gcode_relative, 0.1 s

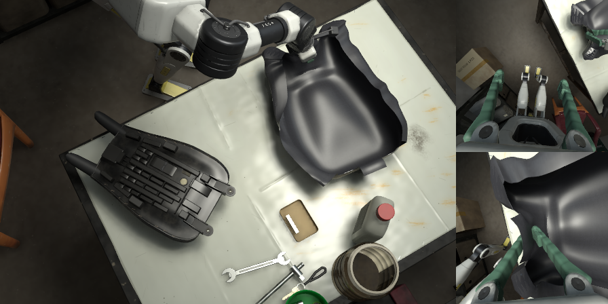R 593 -200 82, 14 32 -94, 64 -75 -16, 1. L 429 80 393, 0 0 -100, 0 -100 0, 124. Camera 585 -1035 1541, -9 30 -95, 96 28 0

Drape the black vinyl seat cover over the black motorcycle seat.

T1 G91 G1 X3.7 Y-5.0 Z18.2 A0.0 B0.0 C0.0 S0.0
